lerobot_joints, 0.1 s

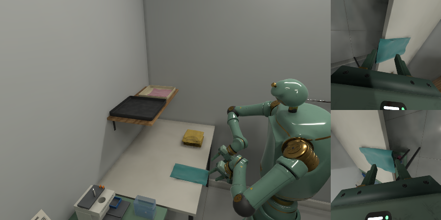R joints 77 28 -113 126 44 -98 52, 411 -63 87, 65 14 -75, -76 0 -65, 52. L joints 55 34 -90 126 38 -100 31, 415 69 86, 65 -16 -74, 75 0 66, 52. Torso joints 339. Base. Camera 380 1068 1010, 28 -86 -43, -95 -30 -3
{"right_j1.pos": 76.6, "right_j2.pos": 27.9, "right_j3.pos": -113.2, "right_j4.pos": 125.8, "right_j5.pos": 43.6, "right_j6.pos": -98.5, "right_j7.pos": 51.6, "right_grip.pos": 47, "left_j1.pos": 54.8, "left_j2.pos": 33.7, "left_j3.pos": -90.2, "left_j4.pos": 126.0, "left_j5.pos": 37.7, "left_j6.pos": -100.4, "left_j7.pos": 31.1, "left_grip.pos": 47, "t1.pos": 339.0, "forward.pos": 0.0, "left.pos": 0.0, "turn_left.pos": 0.0}

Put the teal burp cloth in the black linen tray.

{"right_j1.pos": 73.9, "right_j2.pos": 27.1, "right_j3.pos": -114.9, "right_j4.pos": 124.7, "right_j5.pos": 37.4, "right_j6.pos": -100.5, "right_j7.pos": 53.6, "right_grip.pos": 47, "left_j1.pos": 52.8, "left_j2.pos": 33.6, "left_j3.pos": -92.4, "left_j4.pos": 125.2, "left_j5.pos": 30.0, "left_j6.pos": -99.0, "left_j7.pos": 32.4, "left_grip.pos": 47, "t1.pos": 338.9, "forward.pos": -0.2, "left.pos": 0.0, "turn_left.pos": 0.0}
